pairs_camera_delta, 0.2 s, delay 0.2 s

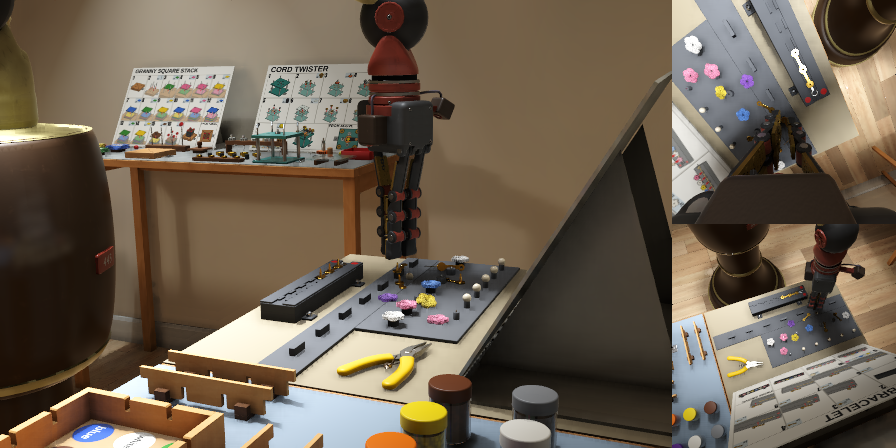R 76 22 1015, 2 98 20, -62 -15 77, 10. Camera 287, -2 -98 -21

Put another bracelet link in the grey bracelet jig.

position x=-1 y=+12 z=+1
